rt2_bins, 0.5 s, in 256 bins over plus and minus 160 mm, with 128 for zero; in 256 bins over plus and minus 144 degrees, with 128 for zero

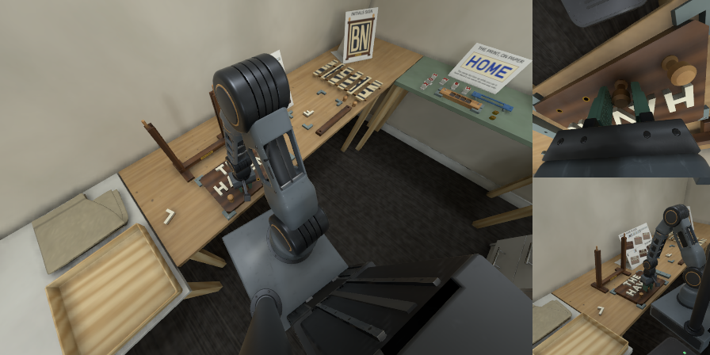R 351 29 807, 0 0 -100, 10 100 0, 31. Base. Head -31 60. Camera -3 132 1497, 43 -26 -87, -52 -86 0

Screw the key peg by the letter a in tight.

0 128 128 128 128 128 128 254 128 128 128 128 128
